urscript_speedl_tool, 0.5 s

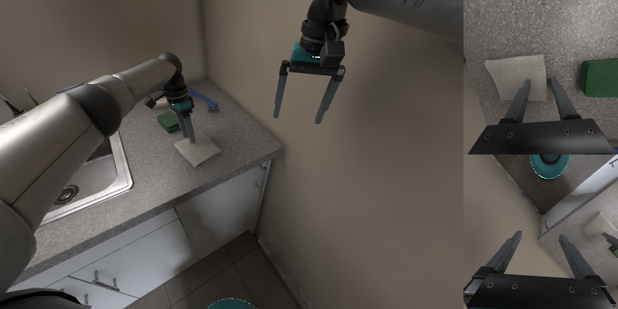R 147 239 348, 0 100 0, -97 0 24, 80. L -151 426 488, 8 99 -12, -63 14 76, 43. Camera 1361, 0 73 69, 100 0 0

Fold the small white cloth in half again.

speedl(in_tool([0.000, 0.000, 0.000, 0.00, 0.00, 0.00]), a=5) # right
rq_move(0) # right
speedl(in_tool([0.000, 0.002, 0.026, 0.00, 0.00, 0.00]), a=5) # left
rq_move(119) # left
